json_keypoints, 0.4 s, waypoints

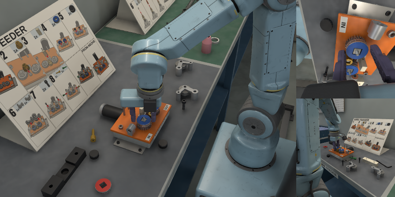R 331 200 73, 0 0 -100, 93 37 0, 43. Camera 63 773 698, 33 -68 -66, -91 -41 -3
{"arm": {"points": [331.6, 200.0, 193.4, 302.0, 187.9, 73.6, 360.5, 211.6, 73.3]}}

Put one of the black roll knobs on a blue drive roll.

{"arm": {"points": [323.3, 205.5, 223.2, 291.9, 200.6, 103.2, 354.3, 210.2, 103.1]}}
